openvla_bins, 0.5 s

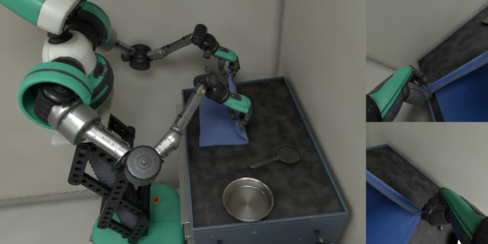R 199 -8 1119, 13 72 68, 99 -12 -6, 1, tips 15 35 126, 21 51 126, 3 51 126, -12 47 122, -28 49 109. L 189 -192 1314, 12 71 69, -99 12 5, 3, tips 16 -40 122, 21 -58 125, 4 -58 124, -12 -54 122, -28 -56 109. Camera 889, -13 -71 -69

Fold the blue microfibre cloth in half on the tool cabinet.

128 128 128 128 128 128 0 128 128 128 128 128 128 128 128 128 128 128 128 128 128 128 128 129 128 128 128 128 0 128 128 128 128 128 128 128 128 128 128 128 128 128 128 128
